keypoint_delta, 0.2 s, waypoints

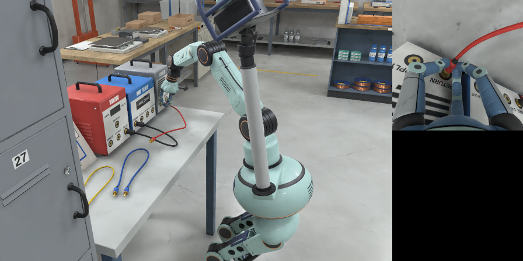R -176 771 1874, -25 96 10, -37 0 -93, 7, tips 0 -25 145, 4 1 146, -5 1 147. Base. Camera 1696, -1 45 89, 100 1 0

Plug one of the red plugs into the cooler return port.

R499499500509500531487500475t500528485i463480461m539481460 B500500500
